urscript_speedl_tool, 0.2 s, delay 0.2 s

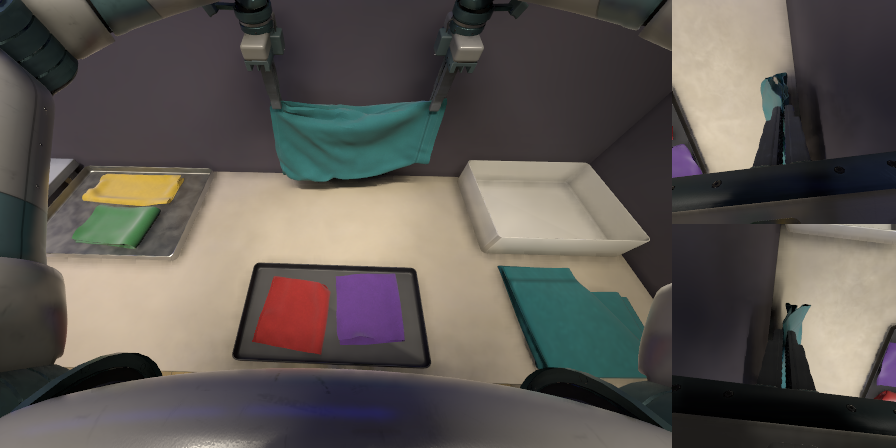R 252 333 598, 1 99 15, -4 15 -99, 5. L -153 335 611, 0 99 15, 4 -15 99, 4. Base. Camera 674, 0 83 56, 100 0 0

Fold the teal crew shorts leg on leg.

speedl(in_tool([-0.001, -0.037, 0.054, 0.29, 0.03, 0.00]), a=5) # right
rq_move(255) # right
speedl(in_tool([0.015, 0.038, 0.057, -0.27, 0.01, 0.00]), a=5) # left
rq_move(255) # left
set_base([0.000, 0.000, 0.00])
